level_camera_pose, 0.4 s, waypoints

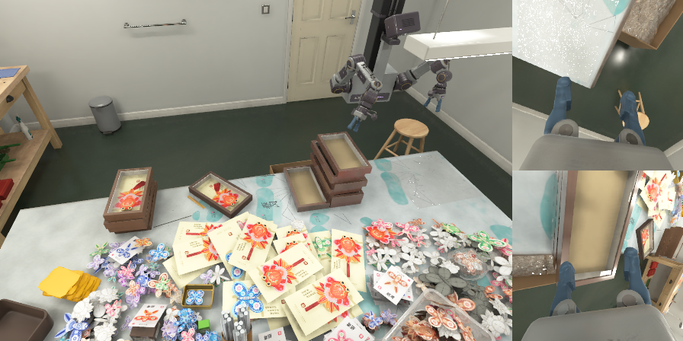R 521 909 1366, -43 82 -38, -62 -57 -54, 72. L 1028 894 1560, -7 99 -14, -34 11 93, 72. Base. Camera 1971, 0 66 75, 100 1 0
R630727592457582462438443446072 L757723640493599486466511593072 B500500500

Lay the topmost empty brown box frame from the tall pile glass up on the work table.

B503562493
